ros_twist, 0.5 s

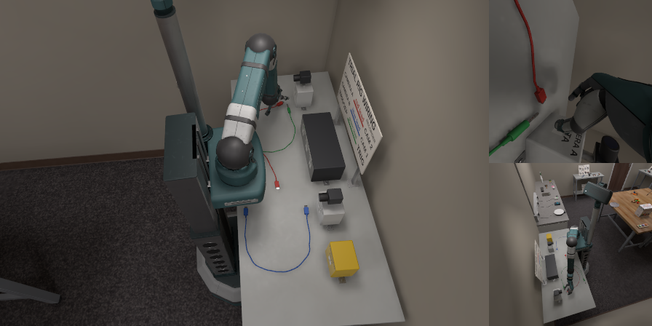R 330 553 925, 70 27 -66, -37 93 -2, 32, tips 15 14 124, 15 79 125, 7 43 74. Base. Camera 78 -542 2024, 1 54 -84, 99 -11 -6

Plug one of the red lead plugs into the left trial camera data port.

twist: {linear: {x: -0.040, y: -0.017, z: -0.092}, angular: {x: 0.01, y: 0.04, z: 0.02}}
gripper: {position: 0.019}
thumb: {thumb_x: 0.000, thumb_y: 0.006, thumb_z: 0.000}
index: {index_x: 0.000, index_y: -0.012, index_z: 0.000}
middle: {middle_x: 0.000, middle_y: 0.000, middle_z: 0.000}
cmd_vel: {linear: {x: 0.000, y: 0.000}, angular: {z: 0.000}}
